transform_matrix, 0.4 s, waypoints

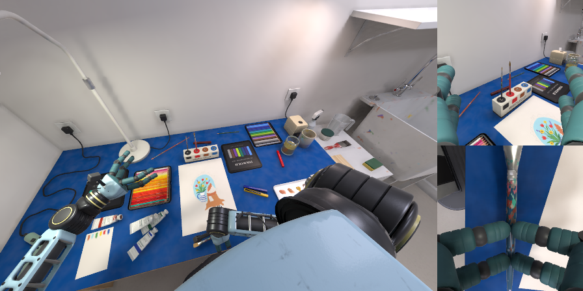R 215 -110 17, 0 0 -100, 98 -19 0, 0, tips 19 -7 108, 19 9 107, -19 8 108, -19 -8 108. L 521 25 275, 38 -93 0, -93 -38 0, 112, tips 19 66 131, 19 -66 131, -19 -66 131, -19 66 131. Base. Head -34 49. Camera 117 -44 720, 54 -37 -75, -56 -83 0
right matrix: 0.193 0.981 0.003 0.215 0.981 -0.193 -0.003 -0.110 -0.002 0.004 -1.000 0.017; gripper: 0.000; thumb: 0.019 -0.007 0.108; index: 0.019 0.009 0.107; middle: -0.019 0.008 0.108; ring: -0.019 -0.008 0.108
left matrix: 0.001 -0.927 0.376 0.521 -0.003 -0.376 -0.927 0.025 1.000 0.000 -0.003 0.275; gripper: 0.112; thumb: 0.019 0.066 0.131; index: 0.019 -0.066 0.131; middle: -0.019 -0.066 0.131; ring: -0.019 0.066 0.131
base: 0.000 0.000 0.000
head: -0.599 0.852

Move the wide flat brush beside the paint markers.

right matrix: -0.281 0.960 0.001 0.236 0.960 0.281 0.002 -0.210 0.002 0.002 -1.000 0.021; thumb: 0.019 -0.006 0.107; index: 0.019 0.007 0.107; middle: -0.019 0.004 0.107; ring: -0.019 -0.005 0.107
left matrix: 0.001 -0.927 0.376 0.521 -0.003 -0.376 -0.927 0.025 1.000 -0.001 -0.004 0.275
